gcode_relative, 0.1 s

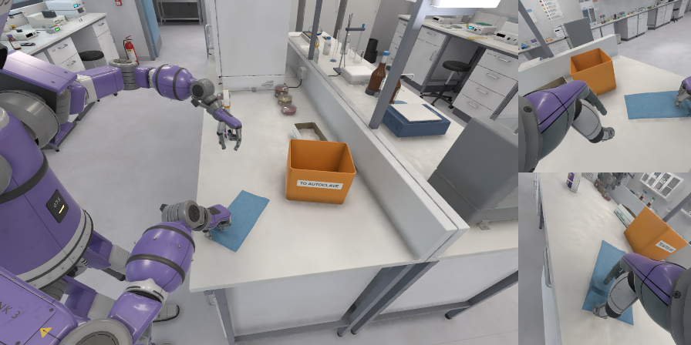R 409 21 18, 1 1 -100, 71 71 1, 29, tips 15 16 125, 15 78 126, 6 44 74, -10 40 66. L 470 290 152, -9 -33 -94, -97 26 0, 16, tips 15 -25 124, 15 -69 125, 6 -43 75, -10 -40 67. Camera 474 -427 673, 11 73 -68, 99 -13 2

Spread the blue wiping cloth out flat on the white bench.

T1 G91 G1 X0.4 Y0.6 Z-0.1 A0.0 B0.0 C0.0 S27.1
T1 M100 (thumb) 0.0 3.4 0.0
T1 M100 (index) 0.1 -4.0 0.0
T2 G91 G1 X0.0 Y0.0 Z0.0 A0.0 B0.0 C0.0 S16.5
